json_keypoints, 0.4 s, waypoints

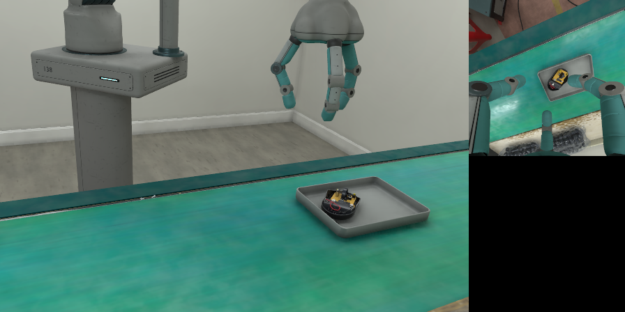R 295 664 182, 3 7 -100, 11 99 7, 88, tips 0 -54 179, 46 27 179, -46 27 179. Camera 1062 753 388, -88 -28 -39, -33 94 8
{"arm": {"points": [291.1, 655.9, 302.1, 288.8, 610.6, 178.6, 300.4, 717.5, 186.2], "thumb": [0.0, -54.2, 178.6], "index": [46.4, 26.7, 179.0], "middle": [-46.1, 26.9, 178.9]}}

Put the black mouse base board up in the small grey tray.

{"arm": {"points": [290.2, 653.7, 303.6, 287.9, 608.2, 180.1, 299.5, 715.7, 187.8], "thumb": [0.0, -53.9, 178.5], "index": [46.6, 26.7, 179.0], "middle": [-45.7, 26.7, 178.9]}}
